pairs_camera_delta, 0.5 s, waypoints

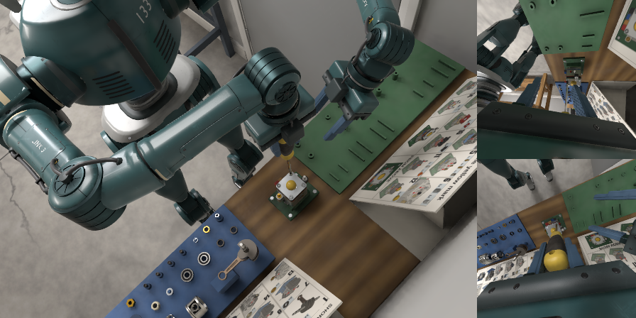R 86 -29 723, 19 40 89, 82 -57 8, 33. L 174 -77 809, -38 55 74, 34 83 -45, 60. Base. Camera 888, -20 -40 -89

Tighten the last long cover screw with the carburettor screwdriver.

R: position x=-1 y=+2 z=+2 rotation rx=+7.3 ry=+15.5 rz=+33.8 grip=-33 | L: position x=+0 y=+0 z=+0 | base forward=+0 left=+0 turn_left=+0.0
